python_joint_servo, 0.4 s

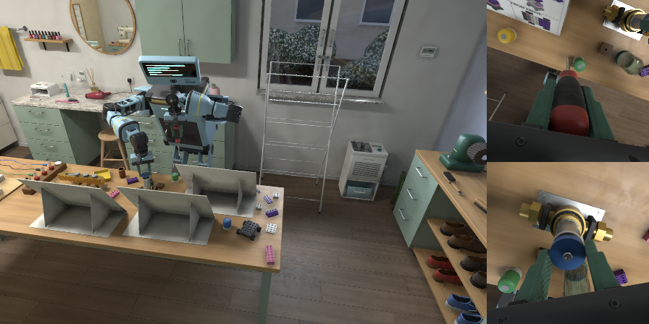R joints 120 8 -105 73 -78 79 -152, 545 -9 161, 0 0 -100, 57 -82 0, 39. L joints 131 35 -81 110 112 -103 91, 405 135 353, -1 0 -100, 21 -98 0, 29. Torso joints 447. Base. Camera 1727 797 1057, -84 -18 -52, -23 97 3
right.servo_j([2.089, 0.132, -1.829, 1.270, -1.364, 1.383, -2.644])
right.gripper.move(0.039)
left.servo_j([2.283, 0.617, -1.408, 1.928, 1.962, -1.801, 1.586])
left.gripper.move(0.029)
torso.move(0.447)
base.move(0.000, 0.000, 0.000)

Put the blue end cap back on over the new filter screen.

right.servo_j([2.077, 0.131, -1.835, 1.268, -1.373, 1.373, -2.645])
right.gripper.move(0.034)
left.gripper.move(0.000)
